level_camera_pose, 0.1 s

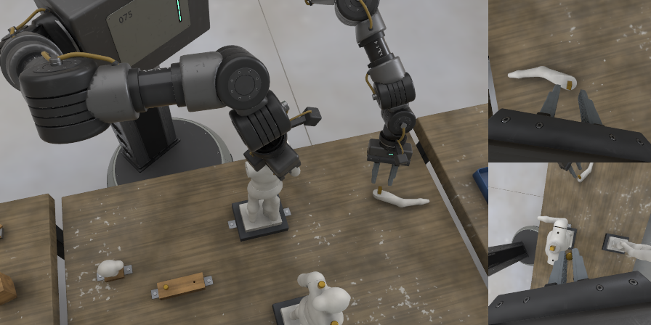R 77 729 378, 20 97 15, 61 0 -79, 11. L 419 1084 514, 2 90 -44, -97 12 20, 34. Base. Camera 1149, 2 89 46, 100 -2 0
R519682344520597515561500421011 L605771379502590456403512520034 B500500500

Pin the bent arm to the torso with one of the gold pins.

R524679353520597516562500422000 L604771378502590456403512520034
